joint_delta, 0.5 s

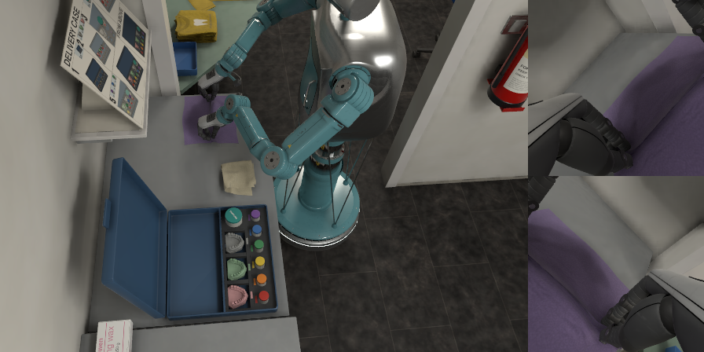R joints 46 32 -68 103 18 -72 63, 484 -118 16, 0 0 -100, 100 8 0, 0, tips 15 37 125, 22 51 126, 5 51 126. L joints 49 25 -74 99 16 -76 69, 481 68 16, 0 0 -100, -100 6 0, 0, tips 15 -37 125, 22 -51 126, 4 -51 126. Torso joints 379. Base. Camera 394 1170 1454, -6 -54 -84, -100 6 4

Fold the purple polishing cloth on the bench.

R502504503513505488499500t501513496i499492497m500495498 L504501502512501484499500t501485496i499509497m501504498 B500500500
